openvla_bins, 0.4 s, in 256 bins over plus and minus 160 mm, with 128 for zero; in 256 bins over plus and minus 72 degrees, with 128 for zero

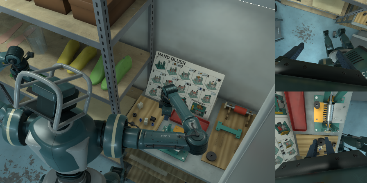R 155 128 1470, 2 62 78, -23 77 -60, 25. L -492 -17 1288, 2 62 78, 88 36 -31, 110. Base. Camera 1421, -2 -62 -79

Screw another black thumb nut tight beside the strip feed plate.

139 152 109 127 111 106 48 128 128 128 128 128 128 255 128 128 128
